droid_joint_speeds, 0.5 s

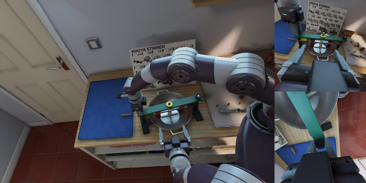R joints 5 58 18 60 0 44 162, 570 -234 169, 0 0 -100, -23 97 0, 31. L joints -26 13 84 70 -50 -58 10, 381 -131 228, 29 -87 -40, -95 -32 0, 94. Torso joints 909. Base. Camera 339 147 937, 29 -52 -80, -95 -26 -18

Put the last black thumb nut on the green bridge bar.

[0.00, -0.02, 0.01, 0.02, 0.00, -0.02, 0.00, 0.51, 0.00, -0.01, 0.01, 0.01, 0.01, 0.00, -0.01, 0.00, 0.000, 0.000, 0.000, 0.000]
